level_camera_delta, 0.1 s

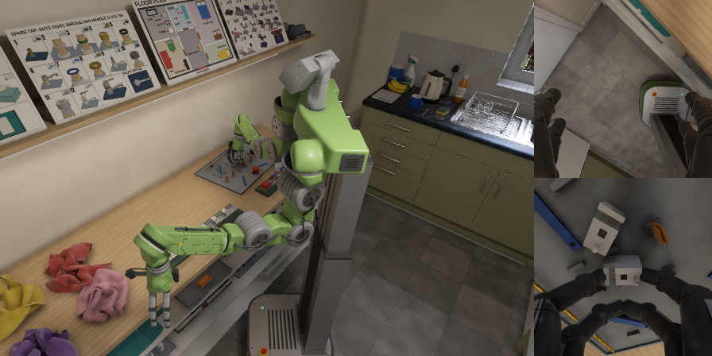R -135 1166 1690, -18 98 -12, 55 0 -84, 31, tips 19 -23 146, 18 24 146, -18 6 141, -18 -4 140. L -250 922 610, 0 100 0, -4 0 100, 126, tips 18 74 147, 18 -74 147, -18 -74 147, -18 74 147. Base. Camera 2068, 3 60 80, 100 -5 0

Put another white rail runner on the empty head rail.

R500489499501499499485t500525490i500464484m500485492r500514492 L500500500 B500500500
